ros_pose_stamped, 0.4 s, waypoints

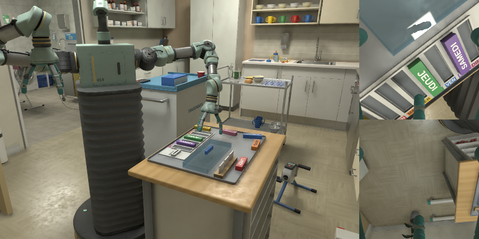R 374 -253 392, 0 0 -100, 0 100 0, 142, tips 0 -82 147, 71 41 147, -71 41 147. L 280 464 93, 20 -26 -94, 56 -76 33, 138, tips 0 77 146, 66 -39 147, -67 -38 147. Base. Camera 1453 -159 584, -88 35 -31, 37 93 0
right_pose: {position: {x: 0.3741, y: -0.2530, z: 0.3915}, orientation: {x: 0.000, y: -1.000, z: 0.000, w: 0.001}}
right_gripper: {position: 0.1421}
right_thumb: {thumb_x: 0.0000, thumb_y: -0.0818, thumb_z: 0.1467}
right_index: {index_x: 0.0707, index_y: 0.0408, index_z: 0.1467}
right_middle: {middle_x: -0.0707, middle_y: 0.0408, middle_z: 0.1467}
left_pose: {position: {x: 0.2803, y: 0.4637, z: 0.0927}, orientation: {x: 0.937, y: 0.307, z: 0.055, w: 0.157}}
left_gripper: {position: 0.1380}
left_thumb: {thumb_x: 0.0000, thumb_y: 0.0771, thumb_z: 0.1463}
left_index: {index_x: 0.0664, index_y: -0.0389, index_z: 0.1468}
left_middle: {middle_x: -0.0667, middle_y: -0.0384, middle_z: 0.1466}
base: {forward: 0.0000, left: 0.0000, turn_left: 0.000}

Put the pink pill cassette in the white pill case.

right_pose: {position: {x: 0.3740, y: -0.2530, z: 0.3919}, orientation: {x: 0.000, y: -1.000, z: 0.000, w: 0.001}}
left_pose: {position: {x: 0.2259, y: 0.6288, z: 0.0885}, orientation: {x: 0.948, y: 0.266, z: 0.049, w: 0.171}}
left_gripper: {position: 0.1376}
left_thumb: {thumb_x: 0.0000, thumb_y: 0.0774, thumb_z: 0.1464}
left_index: {index_x: 0.0663, index_y: -0.0389, index_z: 0.1464}
left_middle: {middle_x: -0.0669, middle_y: -0.0383, middle_z: 0.1463}
